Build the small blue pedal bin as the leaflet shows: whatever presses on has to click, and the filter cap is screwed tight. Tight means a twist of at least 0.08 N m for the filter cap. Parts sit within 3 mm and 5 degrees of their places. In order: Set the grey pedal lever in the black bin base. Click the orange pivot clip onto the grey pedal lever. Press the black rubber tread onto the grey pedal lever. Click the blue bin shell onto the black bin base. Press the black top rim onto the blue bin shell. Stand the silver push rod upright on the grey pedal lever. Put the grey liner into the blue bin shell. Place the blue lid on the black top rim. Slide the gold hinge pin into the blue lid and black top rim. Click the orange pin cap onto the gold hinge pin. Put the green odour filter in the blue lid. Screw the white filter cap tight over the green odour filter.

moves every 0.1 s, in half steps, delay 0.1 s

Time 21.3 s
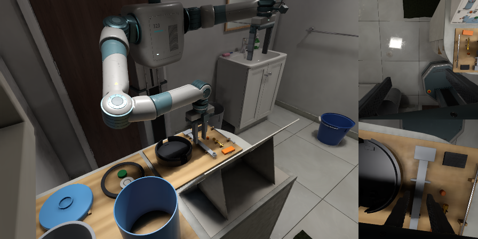C534 R517653431499600500583501556040e444579389 L592571490500600500426500433128e622523567

R499520502
R499510502498500499460
hold
hold
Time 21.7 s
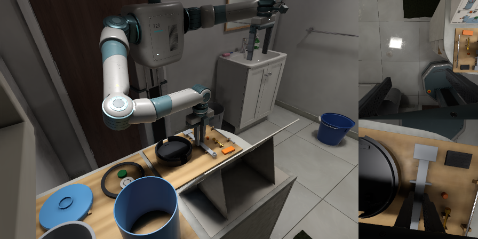C534 R517657432500600500583500556020e444582390 L592571490500600500426500433128e622523567

hold
R497496500500502500500
R496472499500508500500
R490444497500520500500
R479428491500552500500
R467430487501588498500
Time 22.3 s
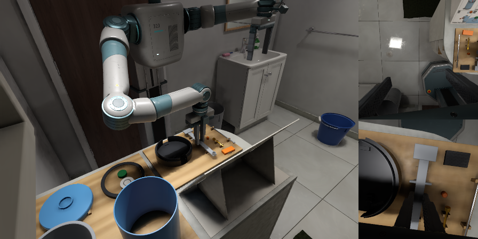C534 R517654431500600500585501553020e444581390 L592571490500600500426500433128e622523567

R456444482500616500500
R451458478500632500500
R451470478500638500500
R450478480500642500500
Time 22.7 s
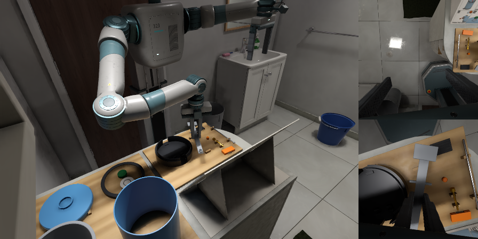C534 R512645429500600500600500504020e437580388 L592571490500600500426500433128e622523567

R451484478500642500500
R450486477500642500500
R450490477500642500500
R448494476500642500500
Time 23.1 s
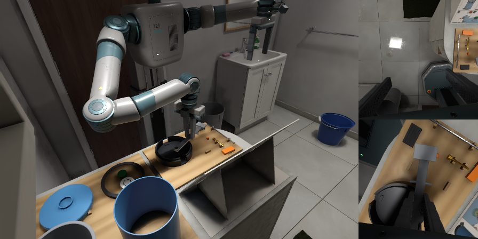C534 R505642426500600500576500435020e428583389 L592571490500600500426500433128e622523567

R449498479500642500500
R449502479500642500500e444502505
R450504480500644500500e445500506
R453506479499642502500e447502507
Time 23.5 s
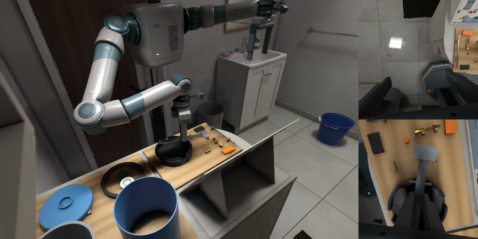C534 R497641422500600500511500401020e419587391 L592571490500600500426500433128e622523567

R453510479500636500500
R457516480500626500500
R465526481498602499500
R475534486499576502500
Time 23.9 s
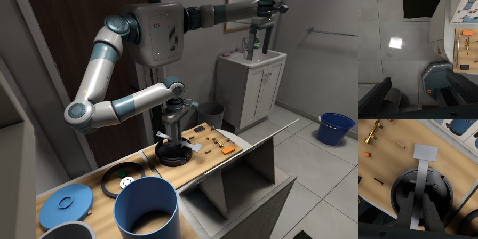C534 R490643419500600500442500419020e410587393 L592571490500600500426500433128e622523567

R484530491499546502500
hold
R496506499498510499500
hold
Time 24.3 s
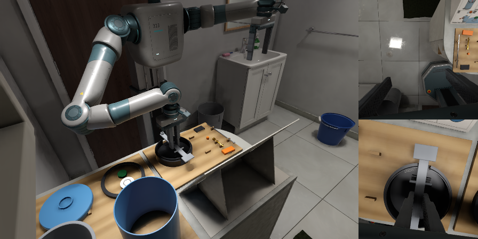C534 R487647417500600500419500441020e406590396 L592571490500600500426500433128e622523567

hold
R499498502500502500500
hold
hold
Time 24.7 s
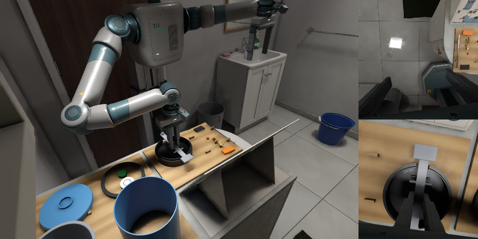C534 R487648417500600499418500443020e405590396 L592571490500600500426500433128e622523567

R499500502
R498502503
R496506505
R498510503
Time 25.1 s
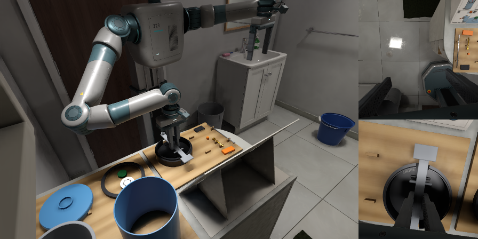C534 R487648417500600500417500444020e405591396 L592571490500600500426500433128e622523567

R498512503
R499512502
R499512502
R499512502
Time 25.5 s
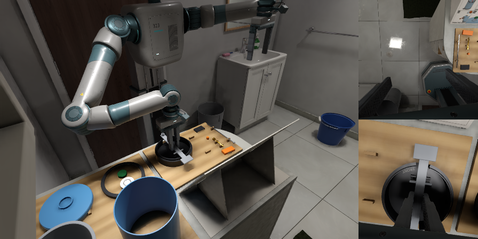C534 R487650417500600500417500444020e405591397 L592571490500600500426500433128e622523567

R499514502
R499514502
R499514502
R499514502
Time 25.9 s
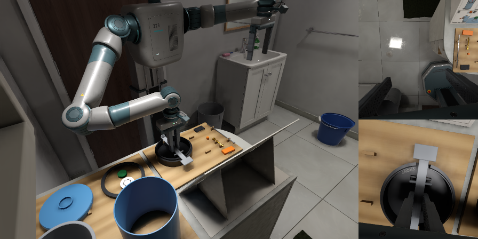C534 R487652417500600500417500444020e405592397 L592571490500600500426500433128e622523567

R496514502
R496514502
R497514500
R499512502
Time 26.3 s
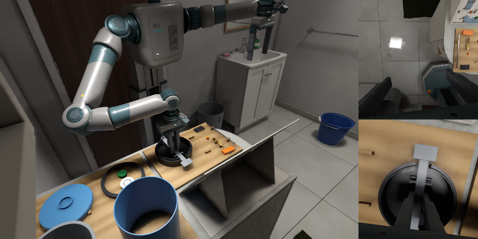C534 R487655417500600500417500444020e404593398 L592571490500600500426500433128e622523567

R499512502
R498510503
R499498502500500500500
R499490502
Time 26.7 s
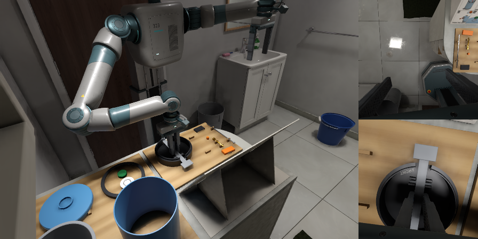C534 R487657417500600499417500444020e404594398 L592571490500600500426500433128e622523567

hold
hold
hold
hold
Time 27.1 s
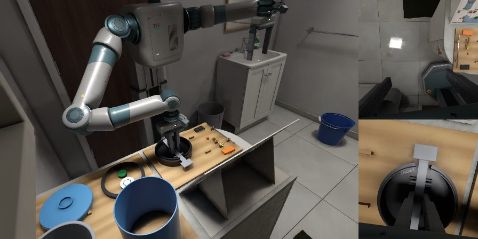C534 R487656417501600499417500444020e404593398 L592571490500600500426500433128e622523567

hold
R499498502502500501500
R499500502
R499502502
R499504502
R499506502
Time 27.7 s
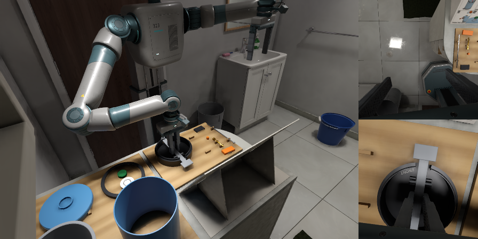C534 R487656417500600500417500444020e404593398 L592571490500600500426500433128e622523567

R499506502
R499506502
R499504502
R499504502
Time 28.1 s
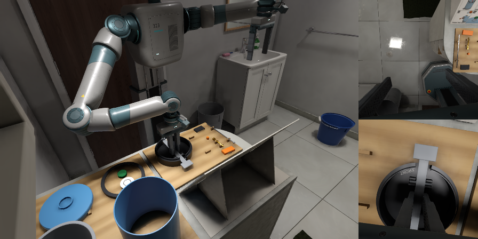C534 R487657417500600500417500444020e404594399 L592571490500600500426500433128e622523567

R499504502
R499506502
R499506502
hold
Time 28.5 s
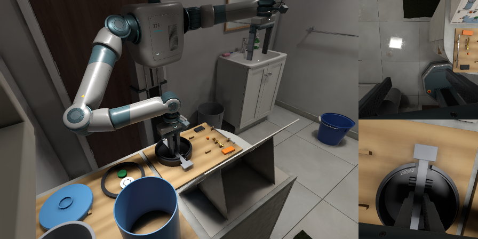C534 R487657417500600500417500444020e404594399 L592571490500600500426500433128e622523567

R498504503
R499504502
hold
R499502502
hold
R497502500
hold
R496504502
hold
R496502505
hold
R498502503
R499504504
R502504504
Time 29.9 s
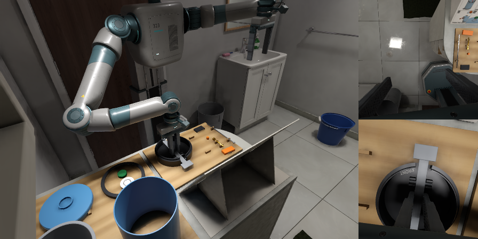C534 R487657417500600500417500444020e404594399 L592571490500600500426500433128e622523567

hold
R500502503
R500502500
R500504497
hold
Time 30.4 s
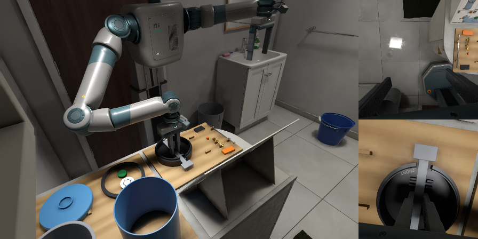C534 R487658417500600500417500444020e404594399 L592571490500600500426500433128e622523567

R498502496
R495502496
R494502495
R492504497
R491504498
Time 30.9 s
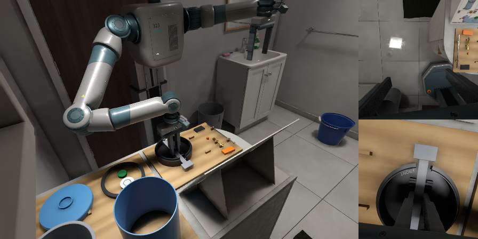C534 R487658417500600500417500444020e404594399 L592571490500600500426500433128e622523567

hold
R492502501
hold
R492504504
R491504506
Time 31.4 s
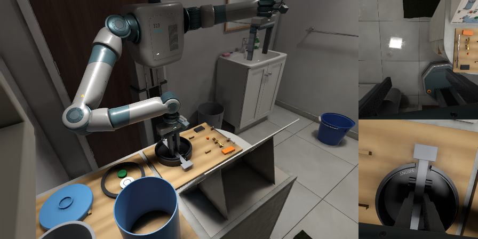C534 R487658417501600500417501444020e403594399 L592571490500600500426500433128e622523567

R491504508
hold
R497504508
hold
R500504510
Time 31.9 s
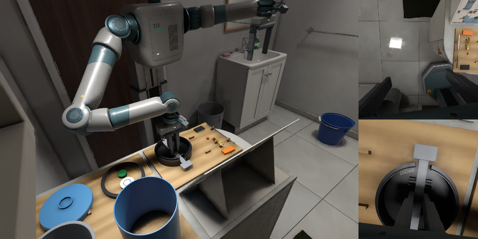C534 R486658417500600500417500444020e403594399 L592571490500600500426500433128e622523567

R502504511500500500500
R503504510
R504504508
R504502508
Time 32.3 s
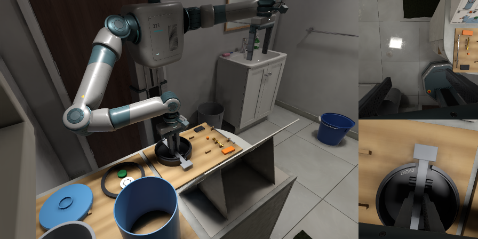C534 R487657417500600500417500445020e404594399 L591571490500600500426501433128e622523567

R505502506
R505504504
R506504502
R506502499
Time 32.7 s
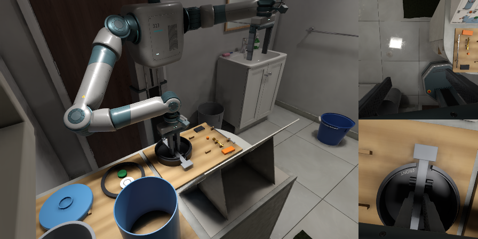C534 R487657418500600500417500445020e405595399 L591571490500600500426501433128e622523567

R507502498
R506502495
R505502494
R502502494
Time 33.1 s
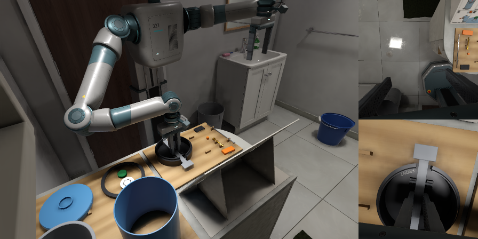C534 R488657417500600500417500444020e405595399 L591571490500600500426500433128e622523567

R498502493
R496502492
R493502492
R492504491
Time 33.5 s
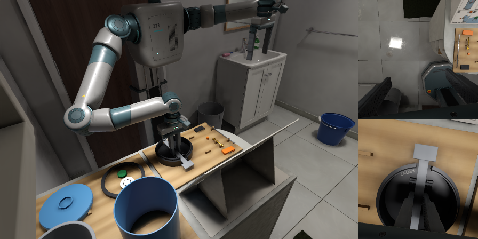C534 R488658417500600500417500444020e405594399 L592571491500600500426500433128e622523567

R489502494
hold
R488504496
R488504499
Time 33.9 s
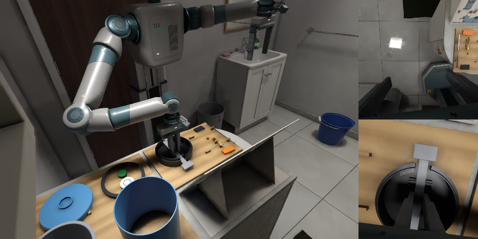C534 R487658416501600500417501444020e404594399 L592571491500600500426500433128e622523567

R487504500
R488504503
R488504506
R488504506
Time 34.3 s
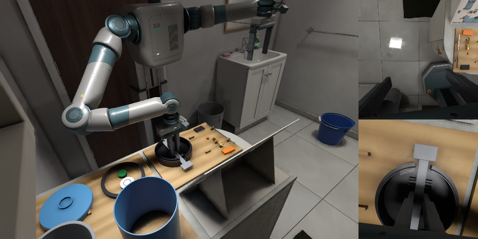C534 R487658416501600500417501444020e403594399 L592571490500600500426500433128e622523567

R491502508
R492504511
R494504511
R496504512
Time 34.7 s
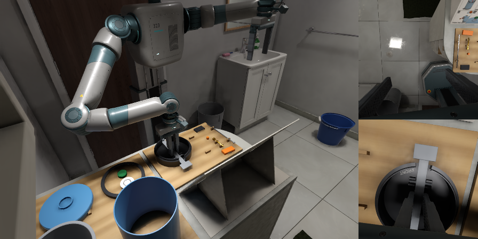C534 R486658416501600500417500445020e402594399 L592571490500600500426500433128e622523567

R500502513
R500504513
R503504512
R503504510
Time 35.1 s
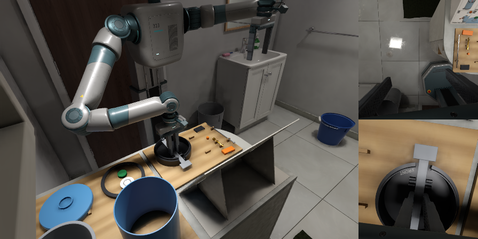C534 R486658417501600500417500445020e403594399 L592571490500600500426501433128e622523567

R504502508
R504504508
R505504506
R506502505
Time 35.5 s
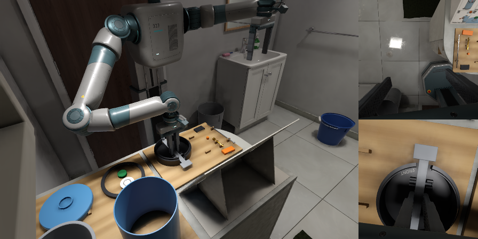C534 R486658418500600499417500445020e404595399 L591571490500600500426501433128e622523567

R508502506
R509502504
R509504502
R506502499
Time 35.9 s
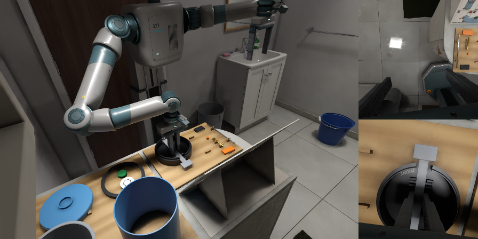C534 R487658418500600500417500445020e405595399 L591571490500600500426501433128e622523567

R504502498
R502502497
R504502495
R505504494
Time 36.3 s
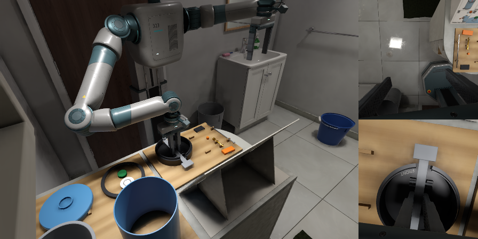C534 R488657418500600500417500444020e405595399 L591571490500600500426500433128e622523567

R505502494
R502502494
R499502494
R498502493
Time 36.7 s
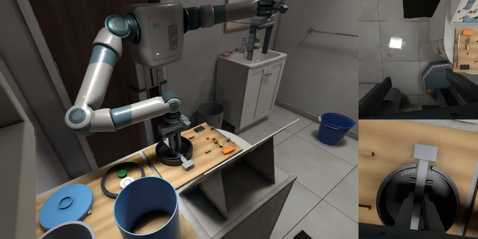C534 R488658418500600500417500444020e405595399 L592571490500600500426500433128e622523567

R496502492
R497502490
R494502491
R493504492
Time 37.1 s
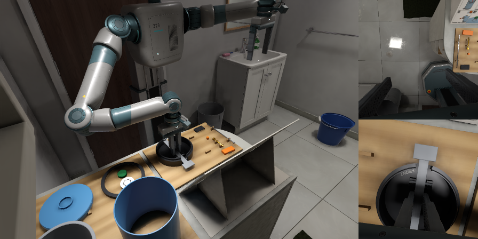C534 R488658417500600500417500444020e405595399 L592571491500600500426500433128e622523567

R492504494
R494502495
R492502497
R490502497
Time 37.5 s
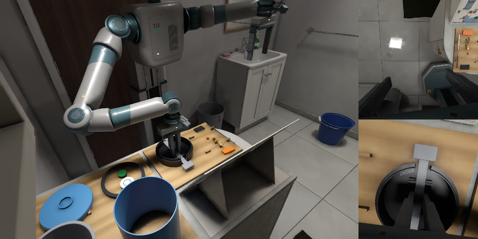C534 R488658416501600500417501444020e404594399 L592571491500600500426500433128e622523567

R490504497
R488504499
hold
R487504500
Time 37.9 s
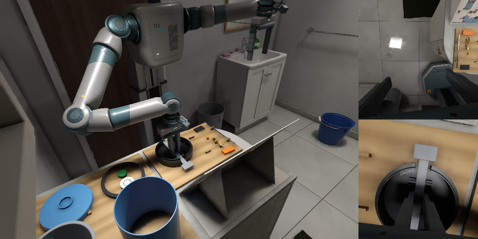C534 R487658416501600500417501444020e404594399 L592571490500600500426500433128e622523567

R489502502
R488504503
hold
R489504504
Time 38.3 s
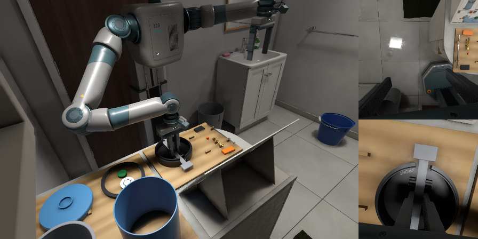C534 R487658416501600500417500444020e403594399 L592571490500600500426500433128e622523567

R491504506
R491504508
R491504508
R492504511
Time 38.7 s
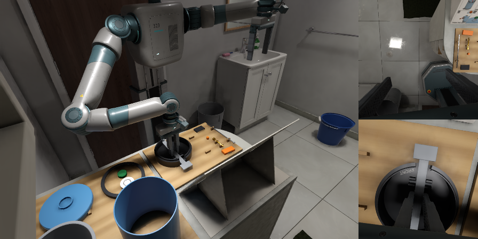C534 R486658416501600500417500444020e403594399 L592571490500600500426500433128e622523567

hold
R494504511
R497504510
R499502512
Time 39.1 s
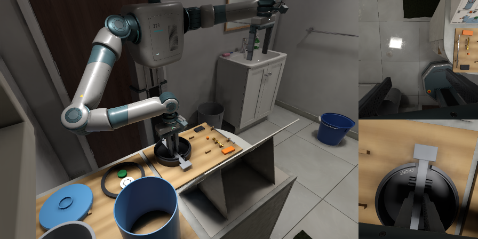C534 R486658417501600499417500445020e402594399 L592571490500600500426500433128e622523567

R499504512
R500504510
R500504510
R503504510
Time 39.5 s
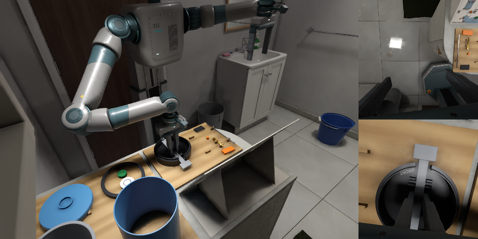C534 R486658417501600499417500445020e403594399 L592571490500600500426500433128e622523567

R503502510
R503502510
R503504510
hold
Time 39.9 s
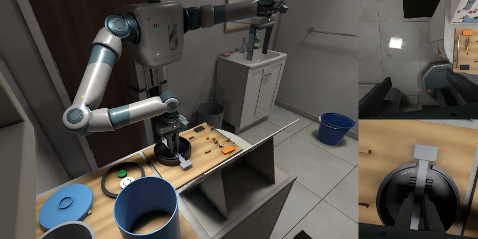C534 R486658418500600499417500445020e403595399 L591571490500600500426501433128e622523567

R505502506
R506502505
R508504506
R508502503
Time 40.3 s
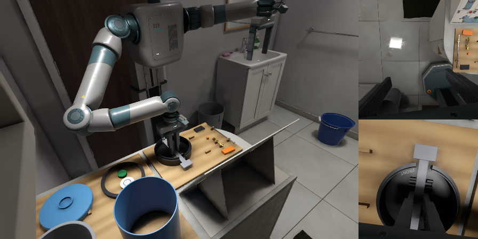C534 R487658418500600499417500445020e404595399 L591571490500600500426501433128e622523567

R507502500
R506502499
R507504498
hold
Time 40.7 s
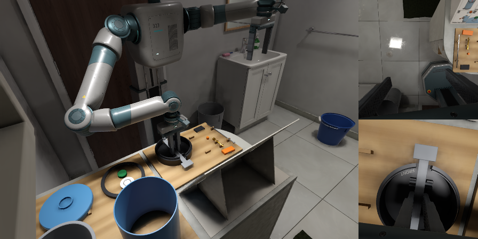C534 R487658418500600500417500445020e405595399 L592571490500600500426500433128e622523567

R505502496
R504502495
R502502494
R502502494
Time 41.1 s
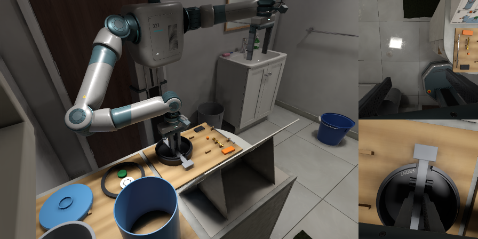C534 R488658418500600500417500444020e405595399 L592571490500600500426500433128e622523567

R500502493
R498502493
R496502492
R493502492
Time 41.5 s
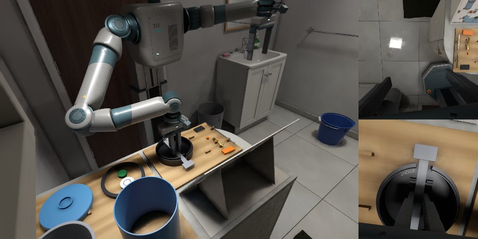C534 R488658417500600500417500444020e405595399 L592571491500600500426500433128e622523567

R493502492
R492504494
R492504494
R491502496
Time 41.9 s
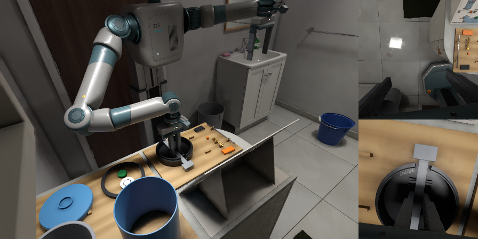C534 R488658416501600500417500444020e405595399 L592571490500600500426500433128e622523567

R490502497
R489502502
R488504503
R489504504
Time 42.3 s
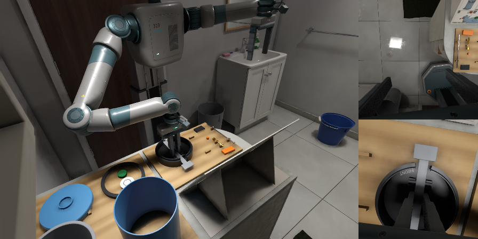C534 R487658416501600500417500444020e404594399 L592571490500600500426500433128e622523567

R491504508
R494504508
R496504509502504501500
R496504509
